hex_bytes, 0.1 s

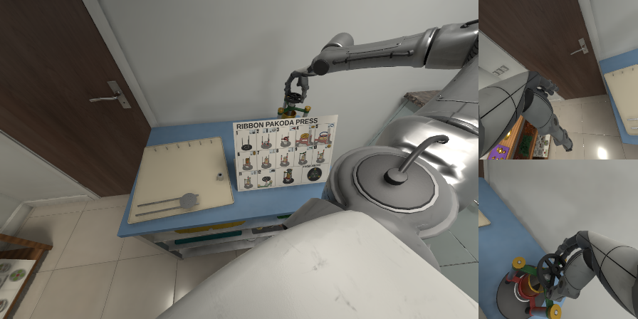R 254 381 696, 0 100 0, -47 0 88, 72, tips 11 5 134, 26 93 135, 7 93 135, -11 47 60. L -560 176 176, 0 100 0, 57 0 -82, 104, tips 9 10 133, 25 -112 135, 7 -113 135, -11 -113 131. Base. Head -35 50. Camera 642, 0 77 63, 100 0 0

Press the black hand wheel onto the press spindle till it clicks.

80080080080080080042D7FE7F37FE8018157FF800815801800800800800800800800800800000800800800800800800800800800800800800800800800800800
